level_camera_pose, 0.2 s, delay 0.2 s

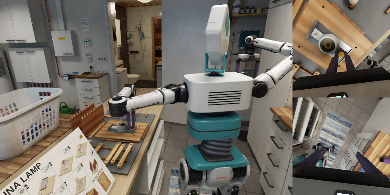R 709 328 1318, 0 100 0, 100 0 9, 128. L -118 584 1113, 0 100 0, 83 0 55, 24. Base. Camera 647, -1 33 94, 100 3 0
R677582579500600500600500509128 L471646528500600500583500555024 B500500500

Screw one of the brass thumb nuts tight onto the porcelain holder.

L470646528500600500589500545015
